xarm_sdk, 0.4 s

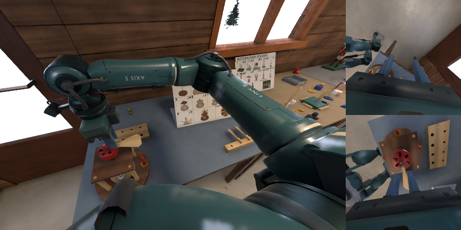R 365 77 245, 0 0 -100, 100 -2 0, 22. L 327 469 285, 0 -1 -100, 89 45 0, 51. Base. Head -20 43. Camera 107 -28 548, 68 -25 -69, -34 -94 0
right.set_servo_cartesian([365.3, 76.7, 244.7, 179.8, 0.2, 88.7])
right.set_gripper_position(171)
left.set_servo_cartesian([326.7, 469.4, 284.7, -179.7, 0.2, 116.9])
left.set_gripper_position(390)
base.move(0.0, 0.0, 0.0)
head.move(-20.1, 43.4)

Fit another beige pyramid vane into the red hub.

right.set_servo_cartesian([339.3, -7.3, 246.7, 179.8, 0.9, 79.3])
left.set_servo_cartesian([326.9, 469.0, 284.8, -179.7, 0.2, 116.9])
base.move(-0.1, -0.2, 0.0)
head.move(-20.2, 43.4)
